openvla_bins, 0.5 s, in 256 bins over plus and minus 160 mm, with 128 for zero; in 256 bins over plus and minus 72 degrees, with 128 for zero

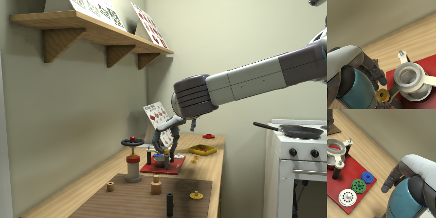R 122 110 1533, 1 99 12, -100 1 -1, 38, tips 22 18 153, 21 98 155, 8 54 93. L 15 189 1283, 0 99 10, 100 0 5, 35, tips 21 -30 153, 34 -86 155, 9 -85 154. Base. Camera 457, -1 -99 -12

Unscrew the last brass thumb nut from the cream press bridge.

128 128 128 128 128 128 81 128 128 128 128 128 128 128 128 128 128 128 127 128 216 138 75 128 128 128 128 128 128 128 128 128 128 128 128
